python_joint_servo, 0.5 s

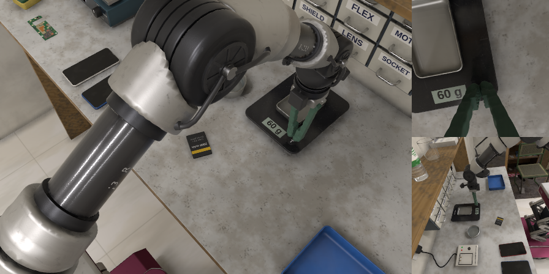R joints -2 51 -3 78 3 49 -2, 666 5 54, 1 0 -100, 0 -100 0, 0. Torso joints 190. Camera 179 -234 808, 36 41 -84, 75 -67 0
arm.servo_j([-0.038, 0.893, -0.051, 1.362, 0.050, 0.859, -0.027])
arm.gripper.move(0.000)
torso.move(0.190)

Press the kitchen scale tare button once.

arm.servo_j([-0.038, 0.903, -0.050, 1.374, 0.050, 0.838, -0.027])
